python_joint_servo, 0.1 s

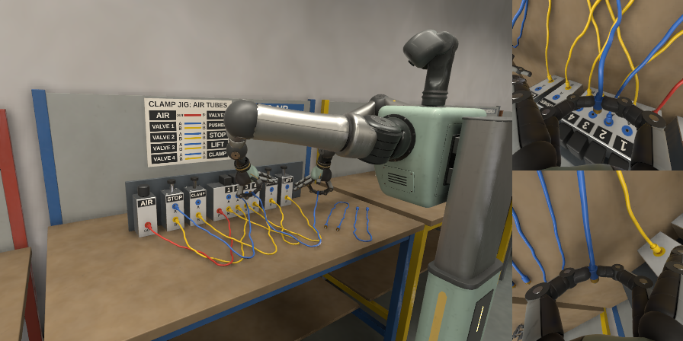R joints 105 11 -115 103 -72 -6 140, 531 -49 93, 27 -11 -96, 73 67 13, 6, tips 0 -18 128, 23 102 130, 0 5 132, -23 103 129. L joints 110 66 -120 103 -50 21 39, 552 293 134, 18 -47 -87, 9 89 -46, 6, tips 0 14 127, 23 -102 130, 0 -10 130, -23 -103 128. Torso joints 761. Base. Camera -400 934 527, 80 -55 -25, -55 -83 4
right.servo_j([1.840, 0.184, -2.011, 1.805, -1.251, -0.102, 2.440])
right.gripper.move(0.006)
right.move_thumb(0.000, -0.018, 0.128)
right.move_index(0.023, 0.102, 0.130)
right.move_middle(0.000, 0.005, 0.132)
right.move_ring(-0.023, 0.103, 0.129)
left.servo_j([1.927, 1.155, -2.103, 1.800, -0.880, 0.359, 0.677])
left.gripper.move(0.006)
left.move_thumb(0.000, 0.014, 0.127)
left.move_index(0.023, -0.102, 0.130)
left.move_middle(0.000, -0.010, 0.130)
left.move_ring(-0.023, -0.103, 0.128)
torso.move(0.761)
base.move(0.000, 0.000, 0.000)

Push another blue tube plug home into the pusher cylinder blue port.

right.servo_j([1.865, 0.171, -1.978, 1.848, -1.175, -0.142, 2.282])
right.gripper.move(0.000)
right.move_thumb(0.000, 0.001, 0.116)
right.move_index(0.023, 0.103, 0.129)
right.move_middle(0.000, -0.025, 0.105)
right.move_ring(-0.023, 0.104, 0.128)
left.servo_j([1.871, 1.151, -2.103, 1.632, -0.836, 0.475, 0.627])
left.gripper.move(0.000)
left.move_thumb(0.000, -0.003, 0.116)
left.move_index(0.023, -0.104, 0.128)
left.move_middle(0.000, 0.016, 0.109)
